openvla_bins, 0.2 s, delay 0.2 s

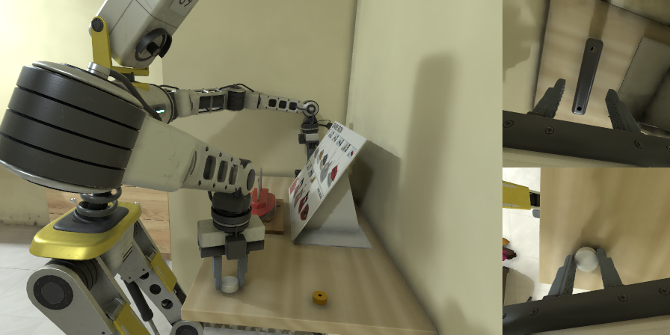R -41 210 572, -5 94 34, 96 -5 29, 33. L 237 -22 1207, 8 97 24, -3 24 -97, 61. Base. Camera 363, 2 -97 -24

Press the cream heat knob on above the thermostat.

133 101 139 128 128 128 54 128 128 128 128 128 128 142 128 128 128
